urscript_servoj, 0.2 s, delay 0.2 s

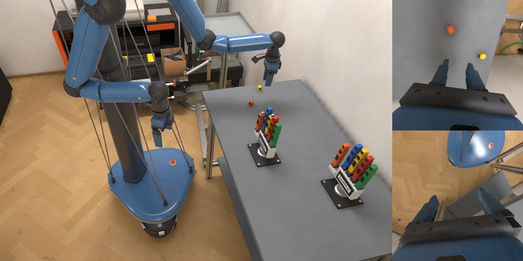R joints -4 -37 138 0 -100 4, 210 -206 939, 0 0 -100, 0 100 0, 94. L joints 11 24 76 1 -100 6, 570 310 932, 0 -1 -100, -30 95 -1, 42. Torso joints 789. Base. Camera 557 -914 1770, -20 67 -72, 96 29 1
servoj([-0.0779, -0.6472, 2.4009, 0.0002, -1.7536, 0.0776]) # right
rq_move(0) # right
servoj([0.1939, 0.4144, 1.3346, 0.0094, -1.7503, 0.1092]) # left
rq_move(141) # left
set_torso([0.789])
set_base([0.000, 0.000, 0.0000])

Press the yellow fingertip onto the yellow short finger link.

servoj([-0.0760, -0.6470, 2.4004, 0.0001, -1.7535, 0.0757]) # right
servoj([0.3523, 0.3993, 1.1969, 0.0040, -1.5982, 0.1826]) # left
